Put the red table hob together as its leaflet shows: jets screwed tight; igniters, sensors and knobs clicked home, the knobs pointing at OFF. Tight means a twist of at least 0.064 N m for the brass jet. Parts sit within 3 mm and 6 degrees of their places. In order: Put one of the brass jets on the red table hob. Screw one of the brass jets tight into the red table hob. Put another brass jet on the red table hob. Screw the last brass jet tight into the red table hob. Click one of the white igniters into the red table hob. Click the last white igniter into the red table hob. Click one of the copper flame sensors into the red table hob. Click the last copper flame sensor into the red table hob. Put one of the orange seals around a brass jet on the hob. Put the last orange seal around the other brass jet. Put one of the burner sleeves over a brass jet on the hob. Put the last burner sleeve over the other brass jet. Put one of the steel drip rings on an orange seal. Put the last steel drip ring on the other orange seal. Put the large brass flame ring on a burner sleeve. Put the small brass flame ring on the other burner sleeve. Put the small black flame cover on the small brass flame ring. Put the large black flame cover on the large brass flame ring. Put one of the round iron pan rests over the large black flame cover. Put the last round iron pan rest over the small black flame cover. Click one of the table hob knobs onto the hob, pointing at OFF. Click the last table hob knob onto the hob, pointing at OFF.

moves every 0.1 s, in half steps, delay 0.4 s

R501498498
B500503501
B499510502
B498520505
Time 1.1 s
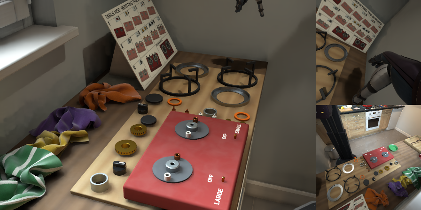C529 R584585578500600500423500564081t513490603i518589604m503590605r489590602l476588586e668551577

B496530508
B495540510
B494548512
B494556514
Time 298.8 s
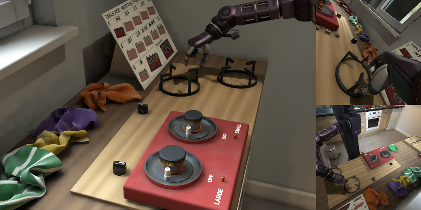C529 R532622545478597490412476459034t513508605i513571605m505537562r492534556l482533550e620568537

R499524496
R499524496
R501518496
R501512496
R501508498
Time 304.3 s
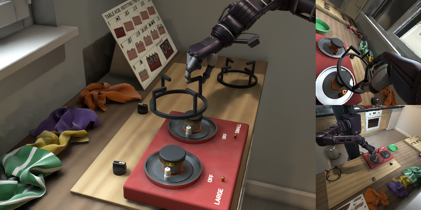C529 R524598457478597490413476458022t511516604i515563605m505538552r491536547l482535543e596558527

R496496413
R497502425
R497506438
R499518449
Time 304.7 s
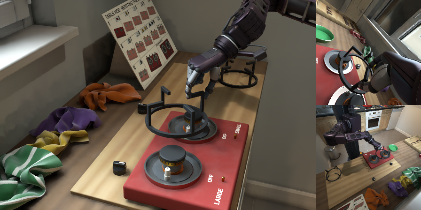C529 R523598436477597489413475458022t514516605i514562605m505538552r491536547l482535543e581555515

R502534461
R502544467
R502544473
R502538482e489520482
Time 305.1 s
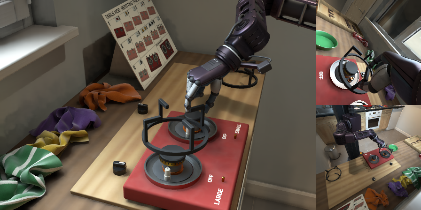C529 R522599422477597489413475458022t514516605i514562605m505538552r491536547l482535543e572555503

R501528490e494514487
R502516494
R503506497
hold
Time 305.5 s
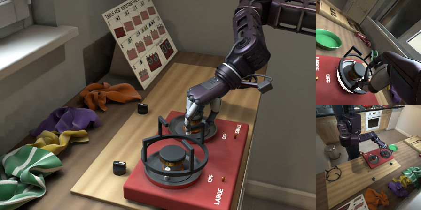C529 R522608416477597489413475458022t514516605i514562605m505538552r491536547l482535543e567560497

hold
hold
R503498499
R500500500502500501500
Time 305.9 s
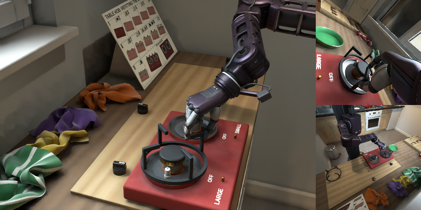C529 R522612415477597489413475458022t514516605i514562605m505538552r491536547l482535543e566563495

R499504502504502501500
R500506500
R503508499
R503506499
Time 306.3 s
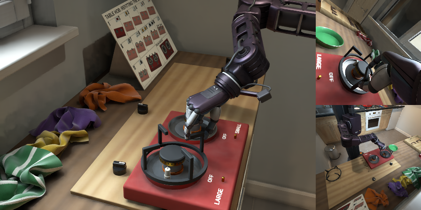C529 R522612415477597489413475458022t514516605i514562605m505538552r491536547l482535543e566563495

R502506501
R503506499
R503508499
R503508499
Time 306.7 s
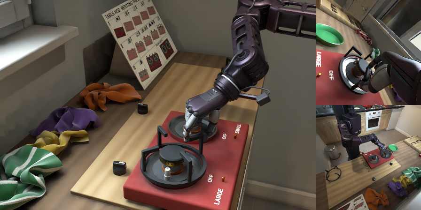C529 R521614415477597491412476458022t514516605i514562605m505538552r491536547l482535543e566563495

R503508499
R503508499
hold
R503500497
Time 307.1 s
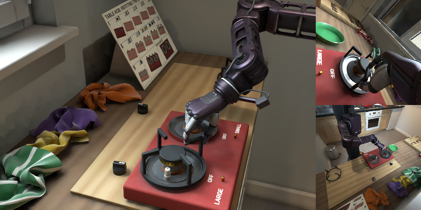C529 R521616416477597491412476458022t514516605i514562605m505538552r491536547l482535543e566565495

hold
hold
R501502498500500500500t501514497i500486497
Rt501500500i500499500
Rt500498500i500502500
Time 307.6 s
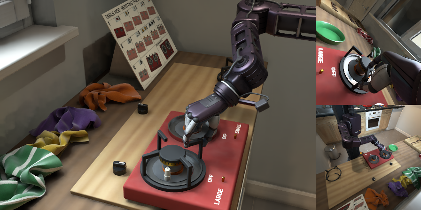C529 R522617416477597491412476458022t514516605i514562605m505538552r491536547l482535543e566566495

Rt500496500i501504500
R503500499t501496500i501504500
Rt500497500
Rt500497500i500501500m500499503r500500501l500499502
Rt499499500i499500500m500499506r500497503l500499503
Rt499500500m500498506r500498505l500498505
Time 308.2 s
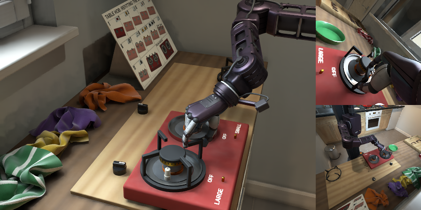C529 R521618416477597491412476458026t514513605i514565605m505538552r491536547l482535543e566566495

Rt499501500i499500500m500499506r500499503l500500503
Ri499500500m500500504r500500502l500500503
Rr500500502
Rm500501502
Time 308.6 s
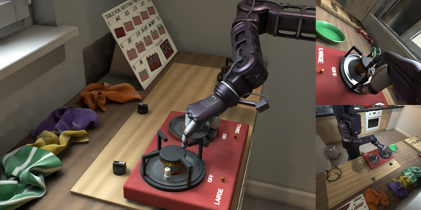C529 R522618416477597491412476458030t514510605i514568605m505537555r492535548l482534544e566567495

Rm500500501r500500502
Rr500500502l501500501
R501498498
R501494498r500500502
R501488498r500500501l500499501
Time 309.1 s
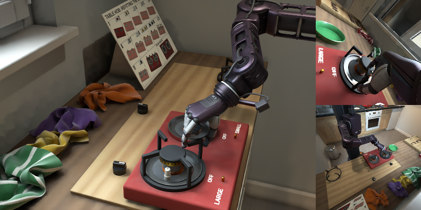C529 R522618416477597491412476458029t513510605i513568605m505537562r492534553l481534549e566567495

R503474499
R503462499
R501452496
R501454496e503464499
R501468496
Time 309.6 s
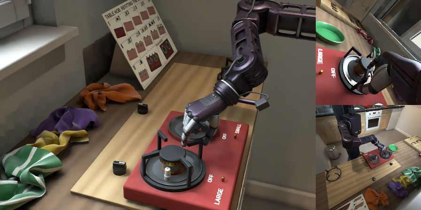C529 R521616416477597491412476458029t513510605i513568605m505537562r492534555l482533550e566566495

hold
hold
hold
hold
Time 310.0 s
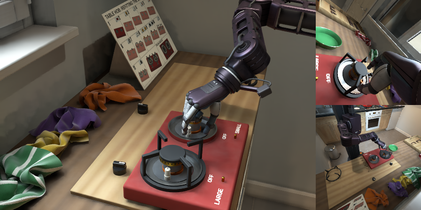C529 R521608416477597491412475458029t513511605i513568605m505537562r492534555l482533550e566561495

B500500499
B500501492
B500503479
B500506464
B501508450
B501510439
